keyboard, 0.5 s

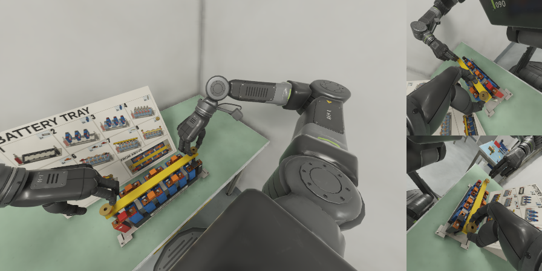R -19 399 292, 0 100 -2, -75 -1 -67, 21, tips 14 27 124, 23 63 126, 6 62 125, -10 43 56, -22 42 51. L -236 358 96, 1 100 -1, -89 0 -45, 46, tips 15 -16 124, 24 -77 125, 7 -78 125, -10 -40 66, -21 -39 59. Base. Head -42 45. Camera 530, 3 74 67, 100 -4 0

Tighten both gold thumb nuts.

R> x15 thumb 1 1 0 L> x1
